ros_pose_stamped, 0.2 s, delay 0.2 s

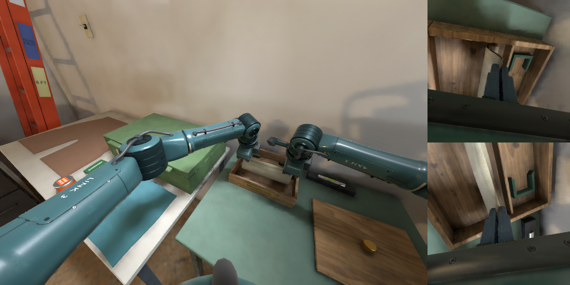R 525 -255 85, 35 -17 -92, 83 -40 39, 2. L 594 -112 83, 35 -17 -92, 83 -40 39, 2. Base. Camera 118 5 482, 82 5 -56, 6 -100 0
right_pose: {position: {x: 0.5248, y: -0.2553, z: 0.0849}, orientation: {x: 0.829, y: 0.523, z: 0.106, w: 0.167}}
right_gripper: {position: 0.0022}
left_pose: {position: {x: 0.5940, y: -0.1121, z: 0.0833}, orientation: {x: 0.830, y: 0.521, z: 0.105, w: 0.170}}
left_gripper: {position: 0.0023}
base: {forward: 0.0000, left: 0.0000, turn_left: 0.000}

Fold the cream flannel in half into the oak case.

right_pose: {position: {x: 0.4961, y: -0.2423, z: 0.0510}, orientation: {x: 0.824, y: 0.520, z: 0.121, w: 0.190}}
right_gripper: {position: 0.0000}
left_pose: {position: {x: 0.5634, y: -0.0967, z: 0.0505}, orientation: {x: 0.825, y: 0.518, z: 0.119, w: 0.192}}
left_gripper: {position: 0.0000}
base: {forward: -0.0001, left: 0.0000, turn_left: 0.000}
